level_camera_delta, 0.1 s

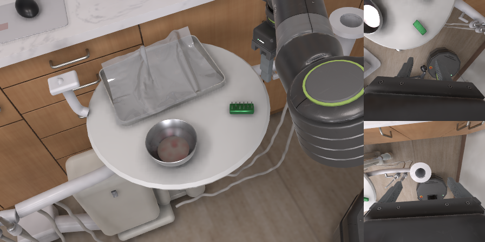R 422 513 900, 0 100 0, 94 0 34, 110. L 139 554 517, 1 100 0, 78 -1 62, 52. Camera 746, -8 81 58, 100 10 0

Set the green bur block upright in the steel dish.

R501500501500500500500 L485520510500482501500
